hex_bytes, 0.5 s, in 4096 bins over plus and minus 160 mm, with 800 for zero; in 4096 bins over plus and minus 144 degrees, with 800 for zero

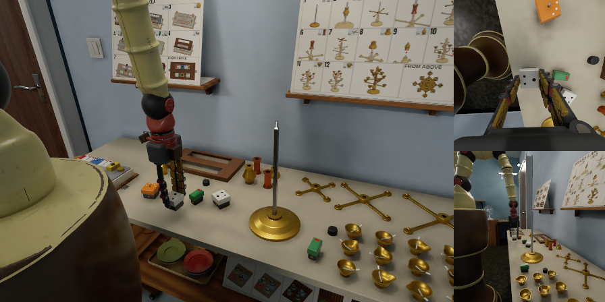R -189 503 744, 0 100 0, 53 0 85, 44. Base. Camera 593, -2 45 89, 100 5 0

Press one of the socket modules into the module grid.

8B27F8676800800800BBD800800800
